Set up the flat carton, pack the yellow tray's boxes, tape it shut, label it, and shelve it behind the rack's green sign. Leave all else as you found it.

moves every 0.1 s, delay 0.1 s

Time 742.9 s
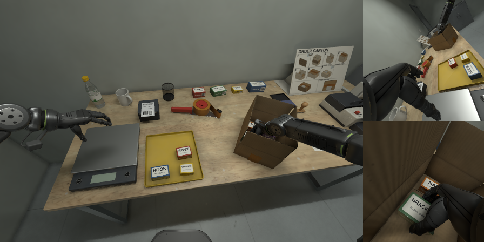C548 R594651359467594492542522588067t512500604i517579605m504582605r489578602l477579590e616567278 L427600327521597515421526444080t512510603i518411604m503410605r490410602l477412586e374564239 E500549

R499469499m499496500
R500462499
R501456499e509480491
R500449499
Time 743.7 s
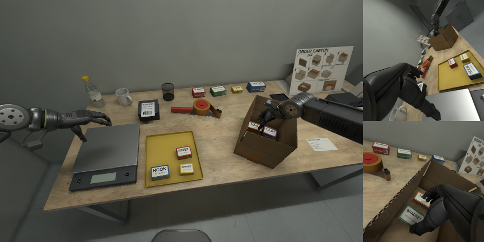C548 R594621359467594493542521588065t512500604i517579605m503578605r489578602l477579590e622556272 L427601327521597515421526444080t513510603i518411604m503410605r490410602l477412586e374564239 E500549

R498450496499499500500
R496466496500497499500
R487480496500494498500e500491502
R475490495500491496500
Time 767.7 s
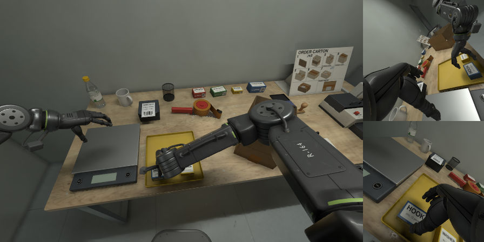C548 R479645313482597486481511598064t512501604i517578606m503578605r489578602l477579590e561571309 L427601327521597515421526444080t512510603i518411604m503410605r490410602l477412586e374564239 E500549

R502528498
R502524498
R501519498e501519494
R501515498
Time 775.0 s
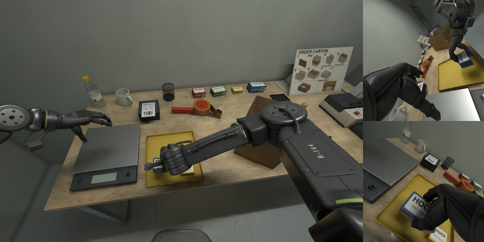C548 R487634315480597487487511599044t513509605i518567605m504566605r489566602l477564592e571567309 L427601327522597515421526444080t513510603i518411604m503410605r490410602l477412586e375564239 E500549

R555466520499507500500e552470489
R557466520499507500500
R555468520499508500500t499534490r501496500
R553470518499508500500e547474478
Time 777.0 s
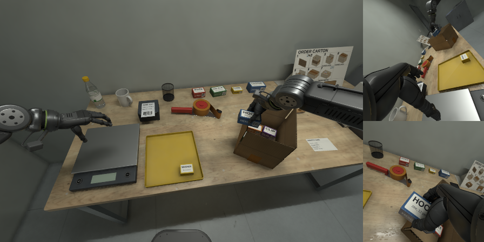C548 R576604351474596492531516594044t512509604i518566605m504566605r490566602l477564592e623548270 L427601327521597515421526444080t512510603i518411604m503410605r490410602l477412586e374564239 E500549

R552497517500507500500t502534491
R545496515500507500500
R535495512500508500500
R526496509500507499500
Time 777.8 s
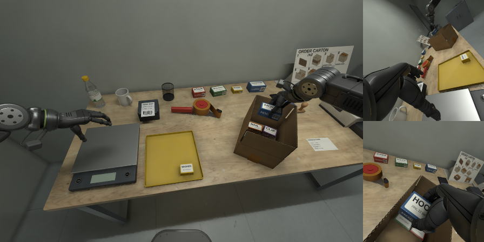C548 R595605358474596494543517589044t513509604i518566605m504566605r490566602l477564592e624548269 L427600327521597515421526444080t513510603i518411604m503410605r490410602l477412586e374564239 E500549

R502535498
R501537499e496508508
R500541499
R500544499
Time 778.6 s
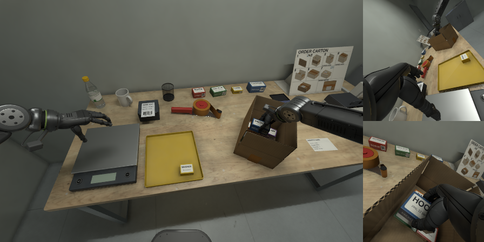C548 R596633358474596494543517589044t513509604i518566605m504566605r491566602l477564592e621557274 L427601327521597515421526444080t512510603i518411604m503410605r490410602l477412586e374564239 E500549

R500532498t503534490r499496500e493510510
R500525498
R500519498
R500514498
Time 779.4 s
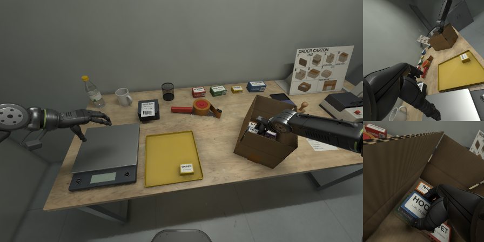C548 R595645358474596494543517589044t515510604i517567605m504566605r489565602l478563592e618560278 L427600327521597515421526444080t512510603i518411604m503410605r490410602l477412586e374564239 E500549

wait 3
R499499499
hold
Rt499534490r501496499
hold
R500499498
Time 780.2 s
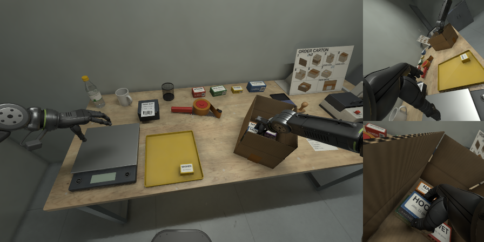C548 R595645358474596494543517589044t514510604i517566605m504566605r490565602l478563592e618560278 L427600327521597515421526444080t512510603i518411604m503410605r490410602l477412586e374564239 E500549

hold
hold
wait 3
Rt499534491r500496500l500498500
hold
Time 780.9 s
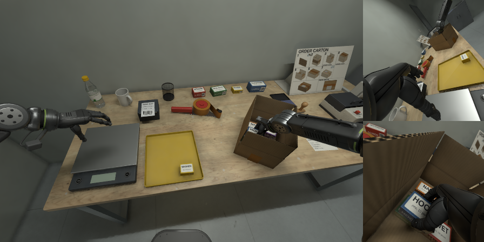C548 R595645358474596494543517589044t514510604i517566605m504566605r490565602l478563592e618560278 L427600327521597515421526444080t512510603i518411604m503410605r490410602l477412586e374564239 E500549

hold
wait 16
Rt499533492i500482497m500491498
Rt499516498i500491499m500495499r500498500l500499500
Rt501500500i500501500m501500500r500501500l500501500
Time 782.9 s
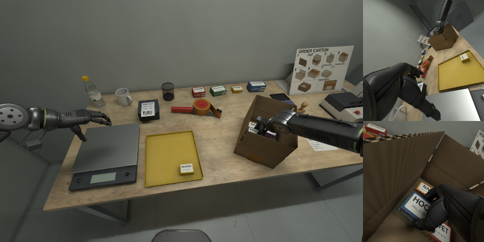C548 R595645358474596494543517589044t513509604i517566605m503566605r490565603l477563592e618560278 L427600327521597515421526444080t512510603i518411604m503410605r490410602l477412586e374564239 E500549

Rt500499500m500501500
Rt500499500i500502500m500502500r500502500l500502500
Rt500499500i500502500m500502500r500503500l500503500
Rt500498500i500503500m500503500r500504500l500504500
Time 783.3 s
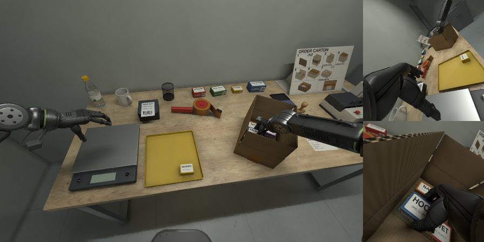C548 R595645358474596494543517589050t513506604i517569605m503568606r489567603l477565592e618560278 L427600327521597515421526444080t512510603i518411604m503410605r490410602l477412586e374564239 E500549

Rt500493499i500508500m500508500r500508500l501509500
R500500499t500495500r500508500l500509500
Rt500497500i500504500
Rt500501501
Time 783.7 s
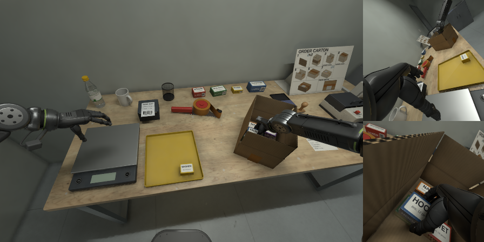C548 R595645358474596494543517589062t513501604i517576606m503576606r489576603l477576591e618560278 L427600327521597515421526444080t512510603i518411604m503410605r490410602l477412586e374564239 E500549

Rt500502500l500502499
hold
Ri501500500
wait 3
R500498499
R500496499
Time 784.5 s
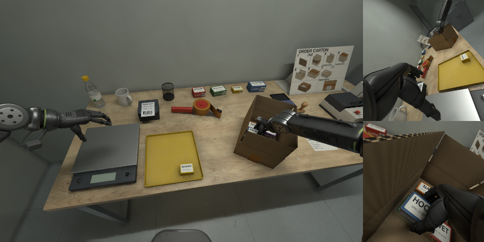C548 R595645358474596494543517589060t513503604i518576606m503576606r489577603l478575592e618560278 L427600327521597515421526444080t513510603i518411604m503410605r490410602l477412586e374564239 E500549

R499492499
R499488499
R498481500
R498475500
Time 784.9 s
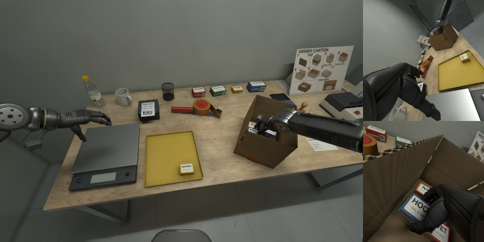C548 R595642358474596494543517589060t513503604i518576606m503576606r489577603l478575592e619559277 L427600327521597515421526444080t512510603i518411604m503410605r490410602l477412586e374564239 E500549

R498468500
R499461499
R500453498
R502445497e508480488
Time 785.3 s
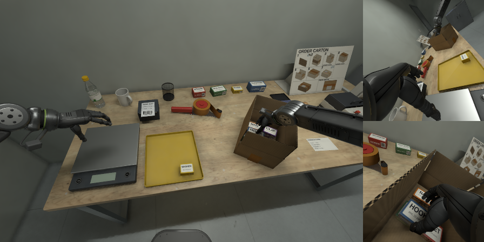C548 R594630358474596495543517589060t513503604i518576606m503576606r489577603l478575592e621555274 L427600327521597515421526444080t512510603i518411604m503410605r490410602l477412586e374564239 E500549

R501440497
R501440498
R498452498499499500500
R496465498499497499500
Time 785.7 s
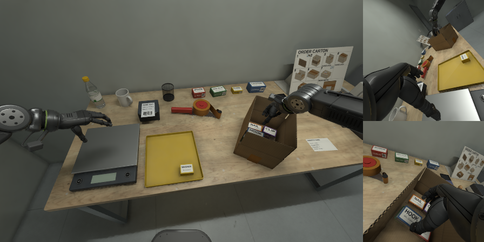C548 R595612358474596495543517589060t513503604i518576606m503576606r489577603l478575592e623550270 L427601327521597515421526444080t513510603i518411604m503410605r490410602l477412586e374564239 E500549

R487479495500495498500
R476489491500493497500
R462494484500492496500
R450496477500492495500e496494507
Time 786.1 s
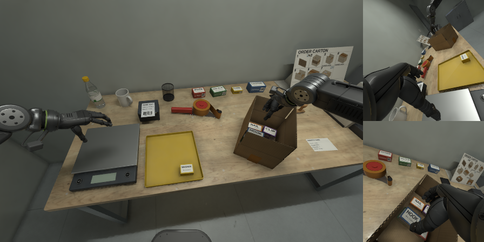C548 R588607356478597493538515591060t513503604i518576606m503576606r489577603l478575592e623549270 L427601327521597515421526444080t512510603i518411604m503410605r490410602l477412586e374564239 E500549

R441497472500491495500
R436498470500491495500
R436498471500491496500
R438499472500491496500
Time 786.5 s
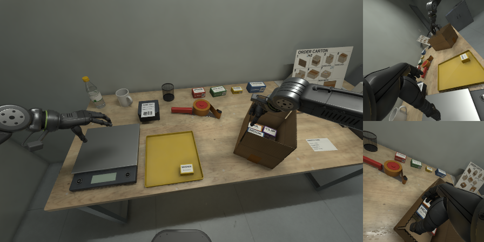C548 R569606347484598491530513595060t513503604i518576606m503576606r489577603l478575592e621547274 L427601327521597515421526444080t513510603i518411604m503410605r490410602l477412586e374564239 E500549

R444500474500491496500e482494526
R449501475500491496500
R452505476500491495500
R453510476500492495500e474494531
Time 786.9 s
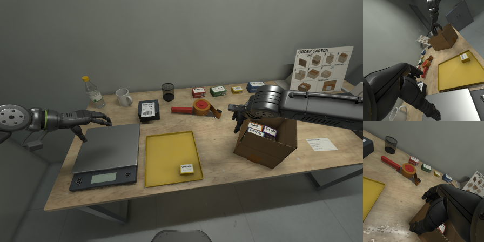C548 R551607339491599491521511597060t513503604i518576606m503576606r489577603l478575592e616545282 L427601327521597515421526444080t513510603i518411604m503410605r490410602l477412586e374564239 E500549

R453516477499492496500e468490534
R453520478499491496500e462486536
R454524478500491496500
R455526477500491495500e454495535
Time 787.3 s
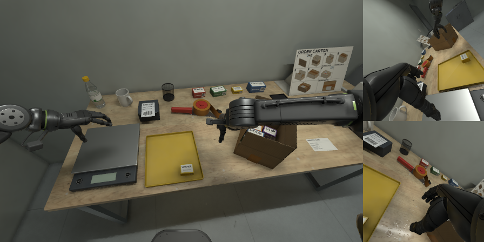C548 R536613332497599489512511599060t513503604i518576606m503576606r489577603l478575592e604542294 L427601327521597515421526444080t513510603i518411604m503410605r490410602l477412586e374564239 E500549

R457529476500492495500e451498534
R459531477500491496500
R462531479500492496500
R465531481500492496500
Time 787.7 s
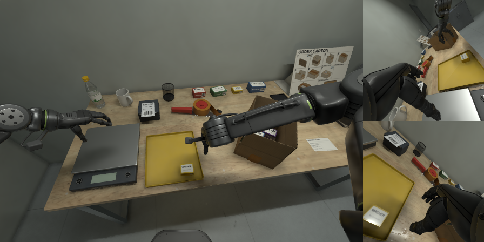C548 R522623324504599490503510599060t513503604i518576606m503576606r489577603l478575592e589544304 L427601327521597515421526444080t513510603i518411604m503410605r490410602l477412586e374564239 E500549

R467531482500493497500
R469533482500494497500
R471536482500495498500
R473537483500495498500
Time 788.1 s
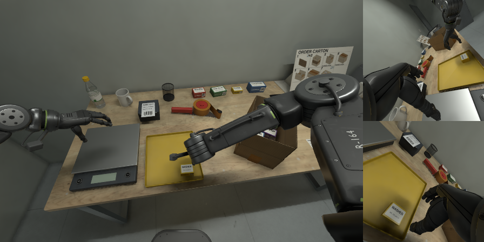C548 R511634319509599490496511599060t513503604i518576606m503576606r489577603l478575592e575553309 L427601327521597515421526444080t513510603i518411604m503410605r490410602l477412586e374564239 E500549

R480537487501496498500
R487536492501496499500
R494535496e485523500
R499533499
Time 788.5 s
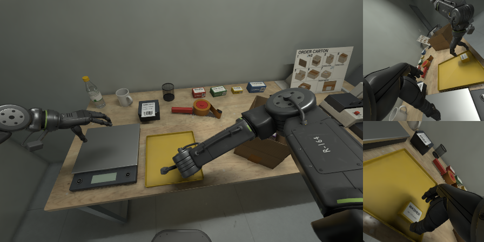C548 R506646316511599491492510599060t513503604i518576606m503576606r489577603l478575592e568562310 L427601327521597515421526444080t512510603i518411604m503410605r490410602l477412586e374564239 E500549

R501528500
R501522500500500500500
R501518499
R501514499
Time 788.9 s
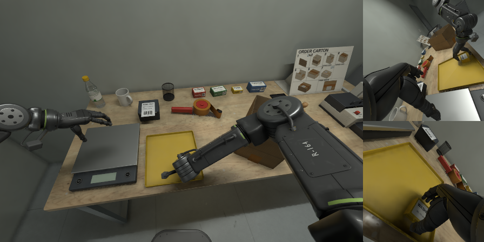C548 R505654316511599490492511599060t513503604i518576606m503576606r489577603l478575592e565567310 L427600327521597515421526444080t512510603i518411604m503410605r490410602l477412586e374564239 E500549

R501510499
hold
R501502499
hold
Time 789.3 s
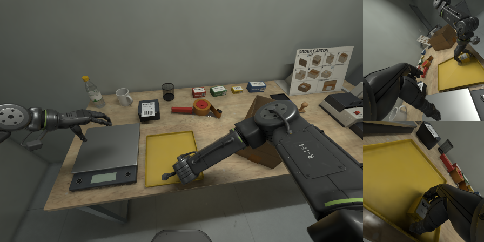C548 R506657316511599490492511599060t513503604i518576606m503576606r489577603l478575592e565569309 L427600327521597515421526444080t512510603i518411604m503410605r490410602l477412586e374564239 E500549

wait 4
R502500500
hold
hold
hold
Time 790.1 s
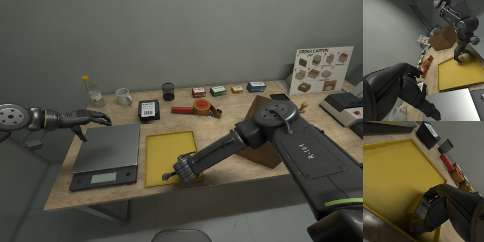C548 R506657316511599491492510599060t513503604i518576606m503576606r489577603l478575592e565569309 L427600327521597515421526444080t512510603i518411604m503410605r490410602l477412586e374564239 E500549

hold
Rt500502500m500499500l499500500
Rt500506500i500496500m500495500r500496499l499496500
Rl499497500
Rt499506500i500496500m500495500r500496500l500498499
Rt499505500i500496500m500495500r500495500
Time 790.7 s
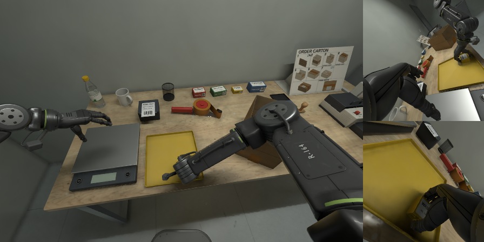C548 R506657316511599491492510599051t513508604i518572606m503571606r490573602l477569593e565569309 L427600327521597515421526444080t513510603i518411604m503410605r490410602l477412586e374564239 E500549

Rt500505500i500496500m500495500r500495500
Rt500504500i500496500m500495500r500495500l499498499
Rt500504500i500495500m500495500r500495500l500495500
Rt500499500i500495500m500499500r500495500l500495500
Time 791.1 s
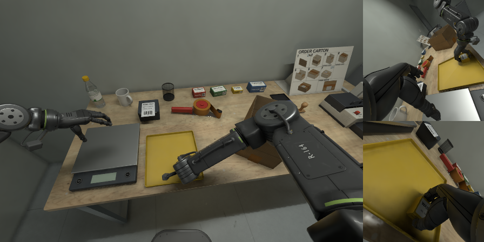C548 R506657316511599491492510599043t513512604i518568606m503567606r490567602l477567592e565569309 L427600327521597515421526444080t512510603i518411604m503410605r490410602l477412586e374564239 E500549

Rt500501500i500499500m500499499r500495500l500496500
Rt501515498i499494499m500496499
Rt502529494i499489498m500492498r500498500
Rt503535490i499484497m500491498r500497499l500499500
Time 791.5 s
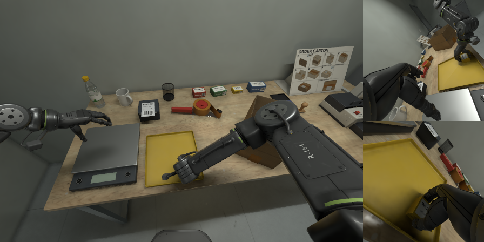C548 R506657316511599491492510599041t513513604i517566605m503566605r489565602l477564592e565569309 L427600327521597515421526444080t512510603i518411604m503410605r490410602l477412586e374564239 E500549

Rt502533490m500491498r500496499
Rt502533489i500482496m500488497l500497500
Rt501533489i500481496
hold
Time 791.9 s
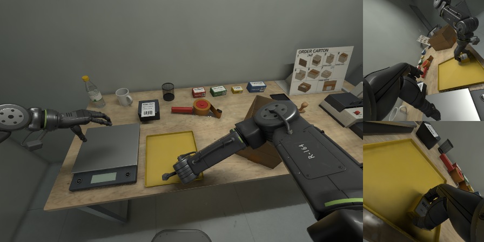C548 R506657316511599491491510599039t514514605i517566605m503566605r489565602l477563592e565569309 L427600327521597515421526444080t513510603i518411604m503410605r490410602l477412586e374564239 E500549

hold
hold
hold
Rt500533489
hold
hold
hold
Rt499533489
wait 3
Rt498533489l501498500
hold
hold
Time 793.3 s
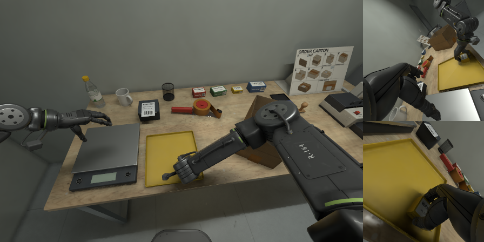C548 R506657316511599491492510599039t513514605i517566605m503566605r489565602l477563592e565569309 L427600327521597515421526444080t512510603i518411604m503410605r490410602l477412586e374564239 E500549

hold
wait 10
Rt498533489i501482496m501488497r501495499l499498500
hold
R501499499
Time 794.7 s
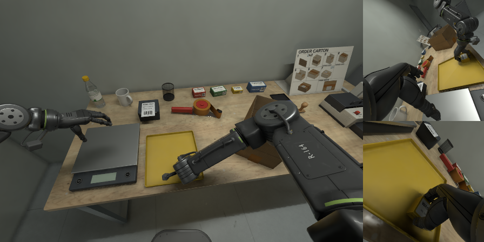C548 R506657316511599491492510599039t512514605i518566605m503565605r489565602l476563592e565569309 L427600327521597515421526444080t512510603i518411604m503410605r490410602l477412586e374564239 E500549

R501497499
R501493499
R502487500
R502480500e503484503
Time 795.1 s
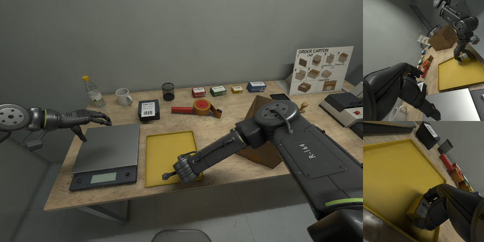C548 R506655316511599491492510599039t511513604i518565605m503565605r489565602l476564592e566568309 L427600327521597515421526444080t513510603i518411604m503410605r490410602l477412586e374564239 E500549

R503471500
R503463501e502466505
R505459501500502500500e501458505
R509458502500503500500t501534489m501489497r500496499l501497500e500451504
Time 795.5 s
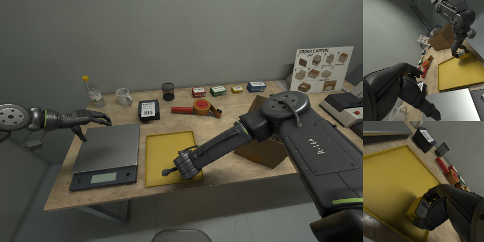C548 R507645317511599491492510599039t511513604i518565605m503565605r489565602l476564592e567559311 L427600327521597515421526444080t512510603i518411604m503410605r490410602l477412586e374564239 E500549

R521460505499505500500e511450499
R534461509499506500500
R548461512499507500500e543459486
R556461515499508500500
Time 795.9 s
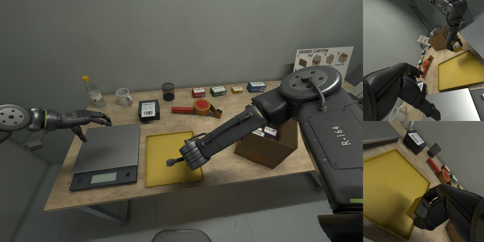C548 R516632320510599490498511599039t511513604i519565605m504565605r489565602l477564592e575544309 L427601327522597515421526444080t513510603i518411604m503410605r490410602l477412586e375564239 E500549

R558461516499508500500
R556462516499508500500
R554463515499508500500t502533489l499497500
R553464515498509500500
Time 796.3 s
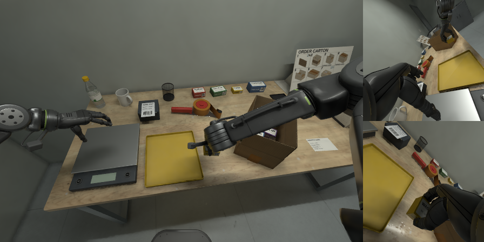C548 R533620325509599488507512599039t511513604i519565605m504565605r489565602l477564592e593534300 L427601327521597515421526444080t512510603i518411604m503410605r490410602l477412586e374564239 E500549

R552466514498509499500
R552468514498510500500
R552470515499510500500
R553474516499510500500
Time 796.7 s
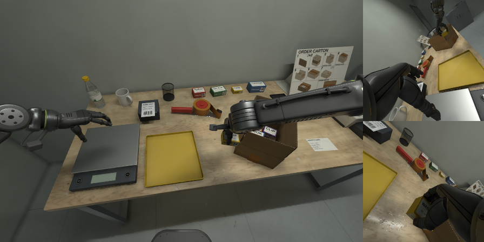C548 R550609330507599485517514598039t512513604i519565605m504565605r489565602l476564592e607530288 L427601327522597515421526444080t512510603i518411604m503410605r490410602l477412586e374564239 E500549

R554480517499509499500e527498469
R555485518499508499500t503533489i499483497r501496500l501497500
R556489518499508500500e524512472
R559492517499508500500
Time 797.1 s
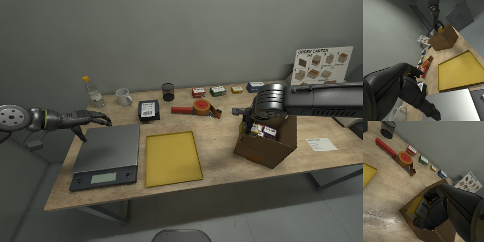C548 R568604336505598483527515595039t513514604i518566605m504565605r490565602l477563592e616531277 L427601327521597515421526444080t512510603i518411604m503410605r490410602l477412586e374564239 E500549

R562494518500508500500
R565496519500507499500
R566496520500507499500e513518483
R565496520499507499500
